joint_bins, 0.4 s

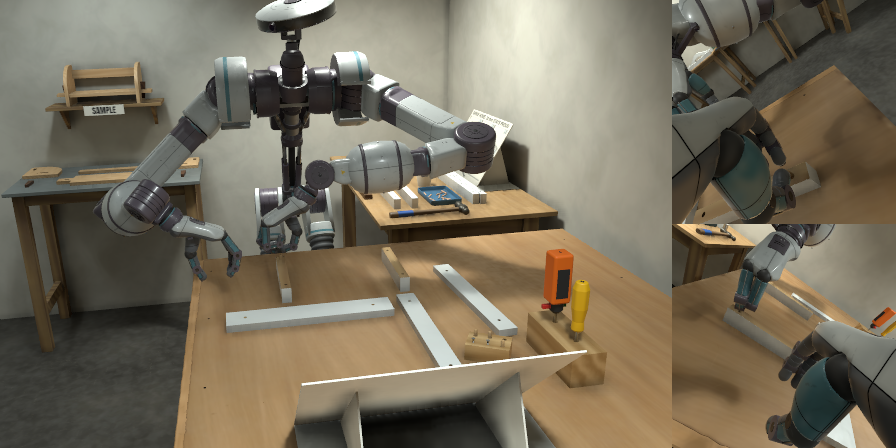R joints 45 47 -14 107 93 -88 -60, 590 -269 874, 0 14 -99, 1 99 14, 50, tips 22 22 153, 30 93 155, 6 93 154. L joints 97 36 -97 129 55 -49 15, 453 -95 854, 4 -2 -100, -12 99 -2, 0, tips 24 -44 133, 27 -72 135, 9 -54 93. Torso joints 453. Base. Camera 2153 -198 1496, -94 15 -31, 16 99 -3

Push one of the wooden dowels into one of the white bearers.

128 128 128 128 128 128 128 107 128 128 128 128 128 128 128 128 128 126 128 127 127 126 128 128 0 128 124 128 128 132 128 128 128 128 128 128 128 128
